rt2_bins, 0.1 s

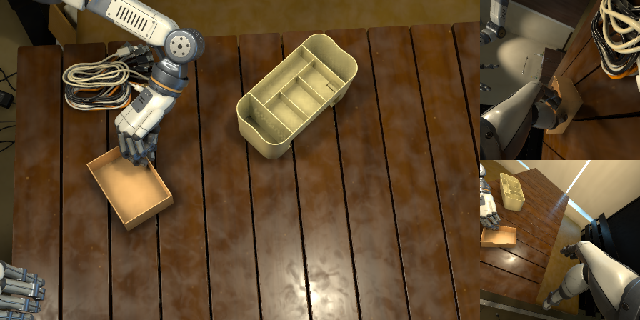R 550 -39 303, 0 0 -100, 79 62 0, 96, tips 15 -12 123, 21 106 124, 4 106 125, -13 107 122, -28 104 102. L 494 274 38, 45 -35 -82, 38 91 -18, 2, tips 15 -37 125, 23 -57 125, 6 -53 126, -10 -41 66, -21 -39 60. Camera 879 44 1266, -19 26 -95, 76 65 2

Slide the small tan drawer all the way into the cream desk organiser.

0 128 128 128 128 128 128 0 128 128 128 128 128 128 128 128 128 128 128 128 128 128 128 128 128 128 128 128 128 253 128 128 128 128 130 128 128 128 128 128 128 128 128 128 128
